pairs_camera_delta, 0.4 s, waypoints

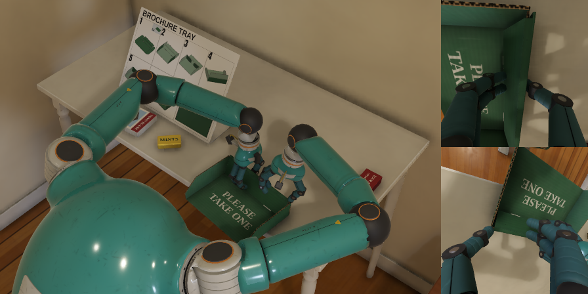R 154 120 1677, -20 60 78, -90 -42 10, 54, tips 0 -44 145, 12 28 147, -12 27 146. L 79 96 1805, 1 71 71, 74 -48 47, 23, tips 0 20 144, 12 -21 145, -12 -21 146. Base. Camera 1369, 0 -71 -70

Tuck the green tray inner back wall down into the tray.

R: position x=-2 y=-9 z=+9 rotation rx=-0.2 ry=-14.4 rz=-22.6 grip=-23 thumb thumb_x=+0 thumb_y=+18 thumb_z=-1 index index_x=+0 index_y=-8 index_z=-1 middle middle_x=+0 middle_y=-7 middle_z=-1 | L: position x=+1 y=+2 z=+4 rotation rx=+0.1 ry=-0.1 rz=+0.0 grip=-18 thumb thumb_x=+0 thumb_y=-10 thumb_z=-3 index index_x=+0 index_y=+9 index_z=-2 middle middle_x=+0 middle_y=+10 middle_z=-2 | base forward=+0 left=+0 turn_left=+0.0
